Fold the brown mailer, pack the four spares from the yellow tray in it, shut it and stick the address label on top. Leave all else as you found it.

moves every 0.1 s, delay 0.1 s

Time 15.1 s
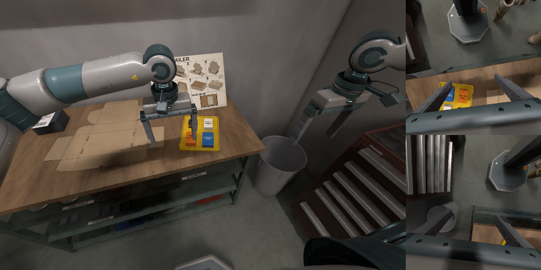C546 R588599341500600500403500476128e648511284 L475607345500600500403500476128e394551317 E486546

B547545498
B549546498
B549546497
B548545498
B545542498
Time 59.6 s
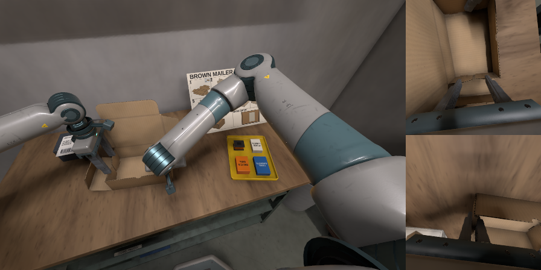C546 R466646347492586551401500483008e536552354 L409635340501600502517501402071e351569277 E486546

L514466501501510499500
L520472500502517499485
L525484500502521499500
L528491501503524498486
L529495502503524498500
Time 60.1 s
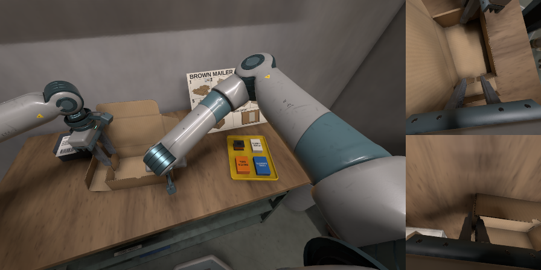C546 R466646347491586551401500483008e537552354 L414626340503600502503502400043e352565279 E486546

L529496503503525498487
L529496503503525498500
L529496503503525498484
L529496504503525498500
L529498504503525498500
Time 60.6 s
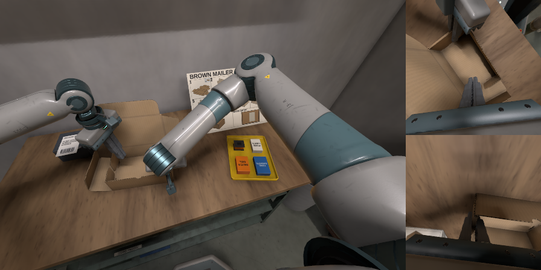C546 R466646347491586551401500483008e537552354 L425624342506600505470507405000e356565284 E486546

L529498505503525498500
L529499505503524498500
L528499507503524498500
L527500508503524498500e515501516
L527501510503525498500e515500516
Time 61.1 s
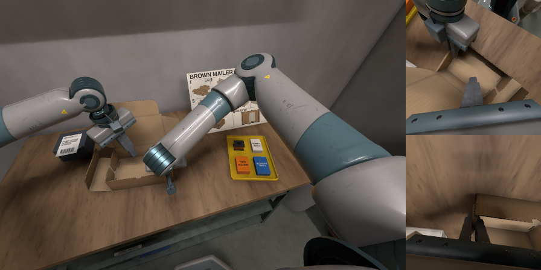C546 R466646347491586551401500483008e537552354 L437624344511599506438512423000e362566291 E486546

L527502510504525498500
L528502511504525498500
L528502511504525498500
L527502512503525498500
L527501512503524498500
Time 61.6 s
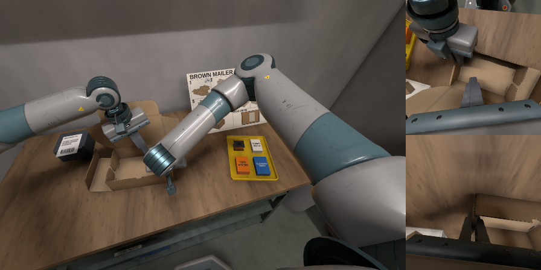C546 R466647347491586551401500483008e536553354 L447625349516599506416517449000e368567297 E486546

L527501511503524498500
L528502510504524498500
L534507509503520499500
L539512508503515499500
L533515506502509500500
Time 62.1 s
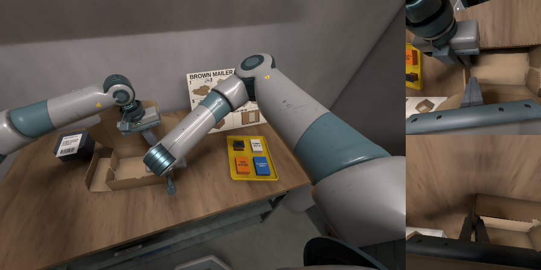C546 R466647347491586551401500483008e537553354 L458627353520598504405520478000e377569304 E486546

R502501499500500500508 L520517503501505500500
L508516501
L502515499
R501503499 L500514499
R501505499 L501514499
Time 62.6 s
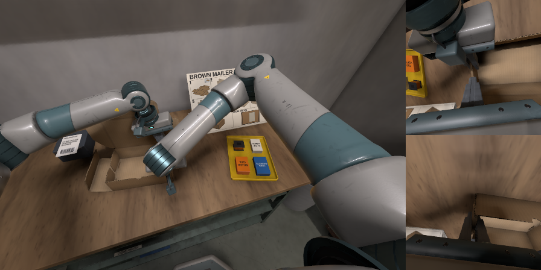C546 R466647347491586551401500483009e536553354 L465633354520598503403521484000e380573306 E486546

R500508499 L501517500
R500510499 L500521500
R500511499 L500525500
R500512500 L500527500
L500528500
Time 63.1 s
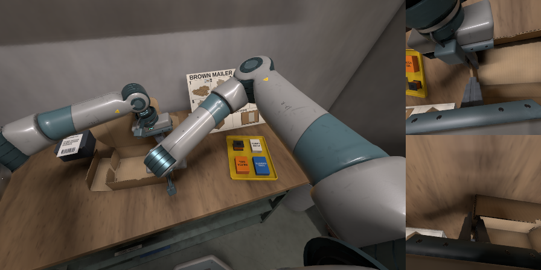C546 R466649348491585551401500483009e536555356 L464634356521598504404521485000e380574307 E486546

hold
hold
hold
hold
hold
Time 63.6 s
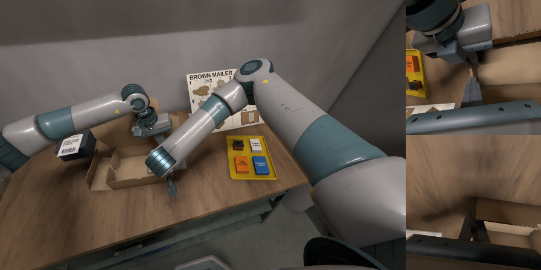C546 R466650348491586551401500483010e536556356 L464634356522598504404522485000e379574308 E486546

hold
hold
hold
hold
R500503502500500500500
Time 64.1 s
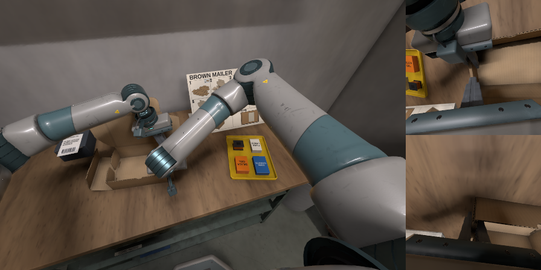C546 R466650348491586551401500483010e536556356 L464634356522598504404522485000e379574308 E486546

hold
hold
hold
hold
hold
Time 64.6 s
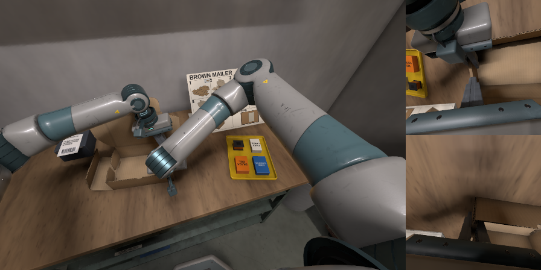C546 R466650348491586551401500483010e536556356 L464634356522598504404522485000e379574308 E486546

R499501500 L501513499
R499500500 L501500499
R499499499 L501490499
R499499499500500500490 L499480499500499501514
L485469495500500500510
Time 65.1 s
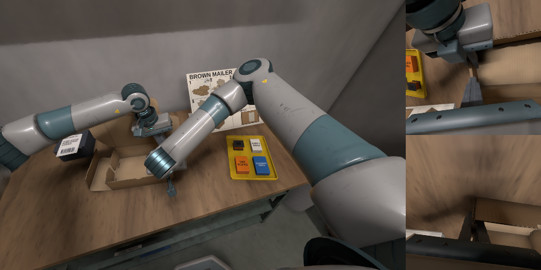C546 R466649346491586551401500483010e535555354 L464633355520598503403521484000e380572306 E486546

L468463490501500499519
R501499498500500500500 L453468485501500496500
L444475482501500493517
L441482480501500491500
L440484479501500490510
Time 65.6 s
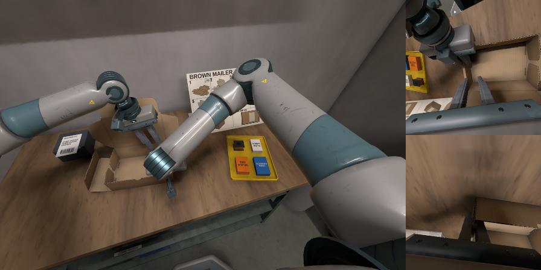C546 R466649346491586551401500483009e535555354 L452622351523597504404524484028e369568298 E486546

L440486479501500490500
L439487480501500490520
L439490482502500490500e463499443
L438494485502500490523e467500443
L437496486502500490500e472499446
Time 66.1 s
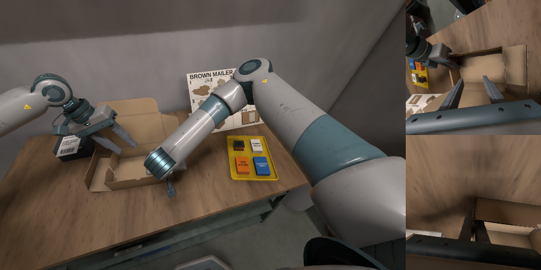C546 R466649346491586551401500483009e536555354 L428617344537593506409537485058e350568275 E486546

L437497488502500490524
L437499488501500490500
L440504489501500490504
L456520492501500492500
L474535494
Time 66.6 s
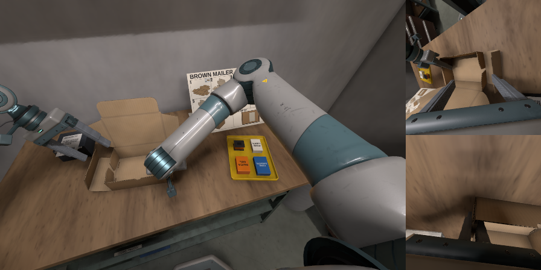C546 R466649346491586551401500483009e536555354 L401616339551586508415552486110e340569252 E486546

L490533497
L497521498
hold
R502500499
hold
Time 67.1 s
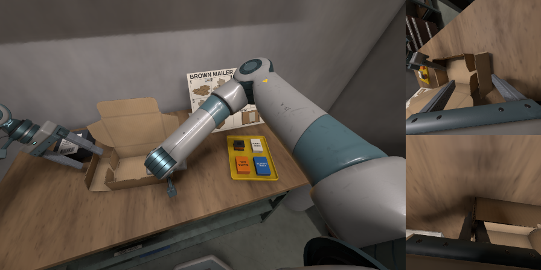C546 R466649346491586551402500483009e536555354 L396625338554584509417554486110e340572249 E486546

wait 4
R502500499
hold
hold
L504511500
L507524500
L509535499500499499500
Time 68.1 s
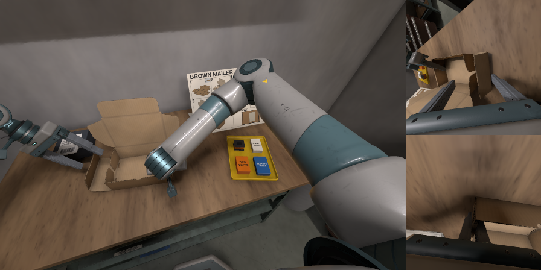C546 R467649346491586551401500483009e537555354 L397626338553584509417554486110e340572249 E486546

L511538499
L514533500
L517524501
L517511501e503504507
L515498501
